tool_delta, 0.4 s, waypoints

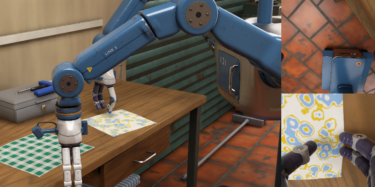R -124 529 1566, 0 100 1, -67 -1 75, 31, tips 0 -25 145, 12 23 147, -12 24 147. L -160 497 964, 0 100 0, -22 0 98, 126, tips 0 75 145, 12 -74 147, -12 -74 147. Camera 567, 0 29 96, 100 -1 0

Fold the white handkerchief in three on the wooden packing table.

R498502517500500501491t500505499i500495499m500495499 L500500500500500500500
